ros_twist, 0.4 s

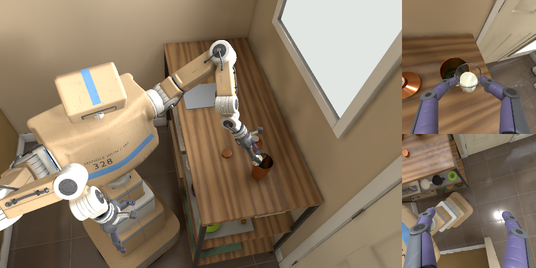R 386 -127 1216, 11 28 -95, 70 -71 -13, 126, tips 0 -74 146, 0 74 147. L 428 481 1073, 60 29 -74, 67 -69 27, 34, tips 0 25 146, 0 -25 146. Base. Camera 747 -218 2182, -41 42 -81, 65 76 7

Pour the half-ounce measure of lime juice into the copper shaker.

right_twist: {linear: {x: 0.000, y: 0.001, z: 0.000}, angular: {x: 0.00, y: 0.00, z: 0.00}}
right_gripper: {position: 0.126}
right_thumb: {thumb_x: 0.000, thumb_y: 0.000, thumb_z: 0.000}
right_index: {index_x: 0.000, index_y: 0.000, index_z: 0.000}
left_twist: {linear: {x: 0.016, y: -0.020, z: -0.015}, angular: {x: -0.02, y: -0.02, z: -0.08}}
left_gripper: {position: 0.019}
left_thumb: {thumb_x: 0.000, thumb_y: 0.000, thumb_z: 0.000}
left_index: {index_x: 0.000, index_y: 0.000, index_z: 0.000}
cmd_vel: {linear: {x: 0.000, y: 0.000}, angular: {z: 0.000}}
